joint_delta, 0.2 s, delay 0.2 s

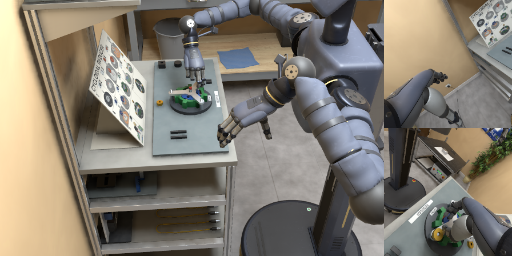R joints 72 72 -78 99 120 -78 -80, 437 -311 93, 0 0 -100, -19 98 0, 21, tips 14 34 122, 23 70 126, 6 70 125, -10 41 66, -21 39 60. L joints 111 85 -62 139 98 -99 54, 340 302 335, 0 0 -100, -100 0 0, 96, tips 15 12 123, 21 -106 124, 4 -106 125, -13 -107 122, -28 -104 102. Torso joints 694. Base. Camera 482 1111 1053, -1 -76 -65, -100 3 -2

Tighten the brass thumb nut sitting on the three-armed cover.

R497504505473505482473511t498489502i500500500m500500500r500500499l500500500 L501499501501501499502500
